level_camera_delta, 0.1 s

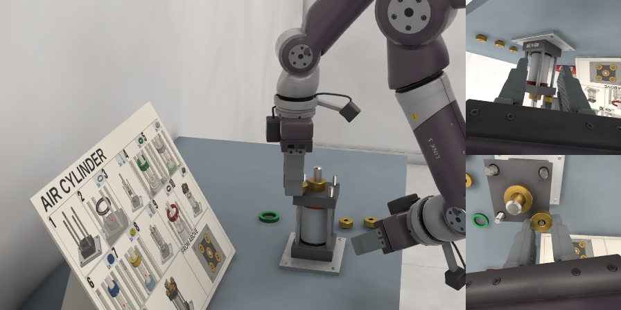R 103 492 1182, 0 100 0, 1 0 -100, 24. L 222 545 1084, -44 57 69, -85 0 -53, 42. Base. Camera 633, 0 35 94, 100 -1 0

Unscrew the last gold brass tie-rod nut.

R502500495499438501476 L500500500 B500500500
